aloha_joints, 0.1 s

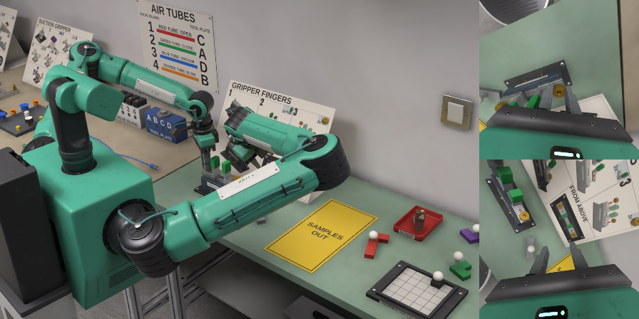R joints 112 28 -104 113 -107 63 7, 597 -11 191, 53 24 -81, 85 -15 51, 43. L joints -62 138 54 108 -75 69 -146, 561 225 88, 0 0 -100, 39 92 0, 24. Torso joints 555. Base. Camera -463 -1254 1128, 54 68 -50, 76 -64 -6
[-1.083, 2.414, 0.944, 1.881, -1.303, 1.198, -2.550, 0.21, 1.953, 0.488, -1.813, 1.977, -1.871, 1.095, 0.130, 0.39, 0.555, 0.000, 0.000, 0.000]

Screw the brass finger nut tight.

[-1.108, 2.405, 0.978, 1.881, -1.323, 1.226, -2.820, 0.35, 1.955, 0.489, -1.812, 1.978, -1.870, 1.095, 0.129, 0.39, 0.554, 0.000, 0.000, 0.000]
